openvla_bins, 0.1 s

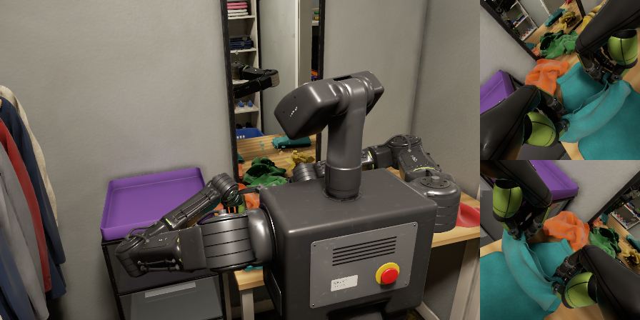R 124 195 1238, -2 92 39, -52 -35 78, 0, tips 17 43 122, 21 57 125, 4 55 124, -12 52 121, -28 54 109. L 5 205 1218, 13 90 42, -8 44 -90, 0, tips 21 -46 121, 25 -60 126, 4 -58 126, -13 -52 122, -27 -54 110. Base. Camera 1580, -6 -92 -40

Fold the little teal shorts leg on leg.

127 126 135 127 128 127 0 128 128 128 128 128 128 128 128 128 128 128 128 128 128 128 127 126 136 127 128 128 0 128 128 128 128 128 128 128 128 128 128 128 128 128 128 128 128 128 128
